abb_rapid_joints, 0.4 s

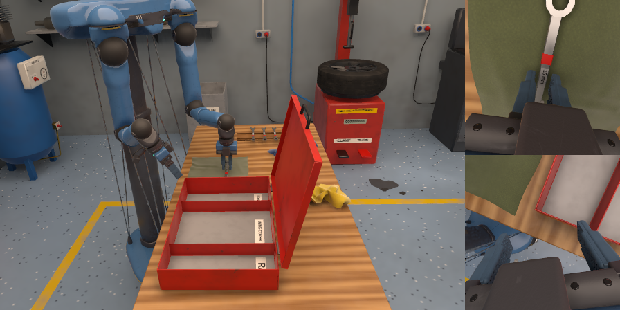R joints 28 -14 133 29 -115 -77, 343 -243 144, 21 39 -90, 88 -47 0, 94. L joints -26 1 101 1 -102 -35, 398 56 27, -3 -1 -100, -87 -49 3, 22. Torso joints 772. Base. Camera 1235 -1149 834, -49 74 -45, 84 54 -4
T_ROB_R: MoveAbsJ [27.9,-14.1,132.6,29.2,-115.2,-76.7], vmax, fine, tool0;
T_ROB_R: g_MoveTo 94.0;
T_ROB_L: MoveAbsJ [-25.8,0.6,100.8,1.3,-102.5,-34.9], vmax, fine, tool0;
T_ROB_L: g_MoveTo 21.6;
Set_torso [772.2];
Set_base [0.0,0.0,0.0];

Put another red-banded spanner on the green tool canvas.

T_ROB_R: MoveAbsJ [27.8,-14.1,132.7,29.2,-115.2,-76.6], vmax, fine, tool0;
T_ROB_L: MoveAbsJ [-18.7,-1.5,110.0,0.7,-109.3,-41.5], vmax, fine, tool0;
Set_base [0.0,0.3,0.0];
